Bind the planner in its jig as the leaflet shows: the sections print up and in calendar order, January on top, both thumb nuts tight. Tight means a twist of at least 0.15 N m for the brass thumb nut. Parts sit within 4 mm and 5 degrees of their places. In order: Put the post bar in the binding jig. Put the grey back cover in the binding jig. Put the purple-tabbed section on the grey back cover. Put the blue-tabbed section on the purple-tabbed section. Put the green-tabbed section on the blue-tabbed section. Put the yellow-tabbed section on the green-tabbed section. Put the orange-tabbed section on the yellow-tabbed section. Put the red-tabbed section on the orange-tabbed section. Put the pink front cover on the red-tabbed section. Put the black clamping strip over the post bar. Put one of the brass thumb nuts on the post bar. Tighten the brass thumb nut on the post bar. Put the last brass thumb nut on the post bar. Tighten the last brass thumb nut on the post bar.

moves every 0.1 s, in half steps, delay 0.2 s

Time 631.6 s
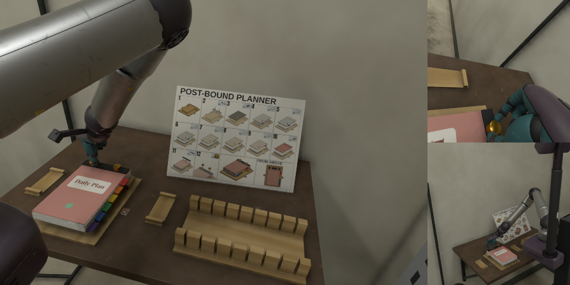C533 R418627418496600505440493580006t515532624i515563625m507544565r490541558l479540552e482512354

R500500500500504500500t505536483i507467484r500501498
R500498500500516500500l500501499
R500498500500530500500r499501499
R501498498502542501500r499501499e525534489
R501498498502548501500
R501500498502548501500e523546493
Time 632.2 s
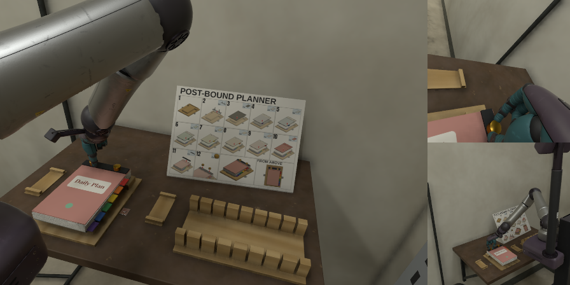C533 R418627418497600506450494586006t514532624i515562625m507545563r490542556l478542551e483513354

R501500498500546500500
R501500498500536500500
Rt510536483i506468484
hold
Rt513536483
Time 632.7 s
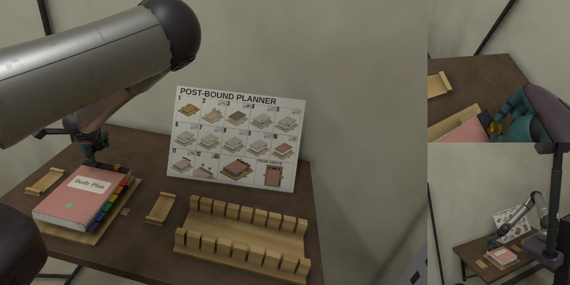C533 R417627418498600506474493596005t510533624i516562625m507545563r490542556l478542551e485520353

hold
hold
R501500498500514500500
R503500499500524500500e503522503
R501502498500524500500t513536482
hold
